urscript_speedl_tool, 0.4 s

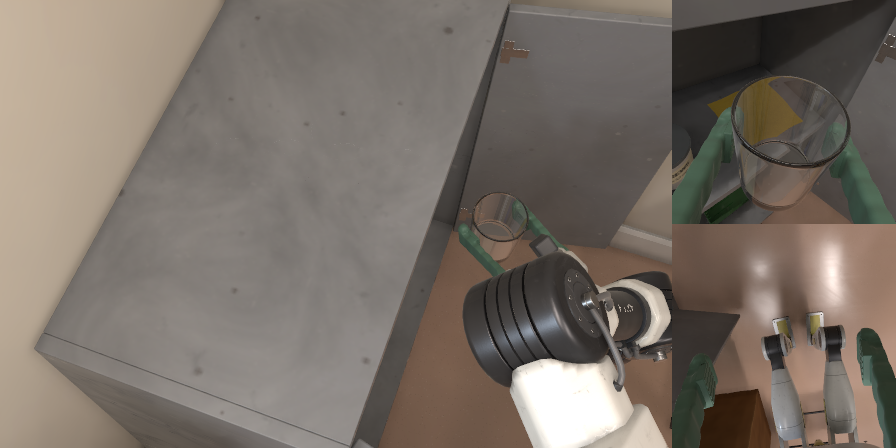R 677 887 131, -3 100 -6, 94 1 -35, 124. L 213 1081 531, -38 41 83, 91 0 42, 75. Camera 1413, -2 90 44, 100 2 0

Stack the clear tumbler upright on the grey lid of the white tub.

speedl(in_tool([0.000, 0.000, 0.000, 0.00, 0.00, 0.00]), a=5) # right
rq_move(0) # right
speedl(in_tool([-0.088, -0.005, 0.040, 0.00, 0.00, 0.00]), a=5) # left
rq_move(118) # left
